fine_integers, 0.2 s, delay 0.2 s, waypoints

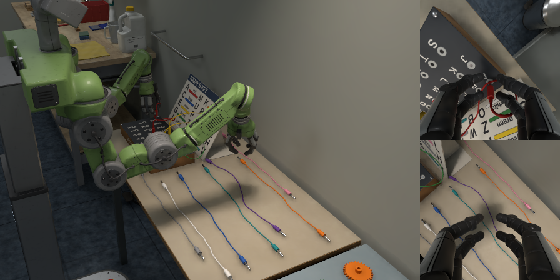R 607 -196 207, 22 25 -94, 75 -66 0, 21, tips 18 -18 147, 18 19 146, -18 18 147, -18 -19 146. L 508 455 95, 10 -11 -99, 71 71 0, 21, tips 18 19 147, 18 -19 147, -18 -19 146, -18 19 146. Base. Camera -167 -1425 1051, 40 77 -49, 89 -46 1
60668,-19583,20694,-27060,-12211,-4647,2082,1842,-1825,14661,1842,1857,14624,-1842,1847,14674,-1842,-1887,14648,50846,45489,9518,11468,27768,-879,2129,1842,1860,14663,1842,-1868,14691,-1842,-1866,14648,-1842,1896,14646,0,0,0

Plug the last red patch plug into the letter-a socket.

60616,-19568,20632,-26980,-12294,-4675,2089,1842,-1817,14658,1842,1863,14619,-1842,1912,14687,-1842,-1966,14649,51024,45397,10118,10679,25884,-2018,2092,1842,1870,14662,1842,-1881,14686,-1842,-1828,14636,-1842,1874,14653,-54,-62,-4
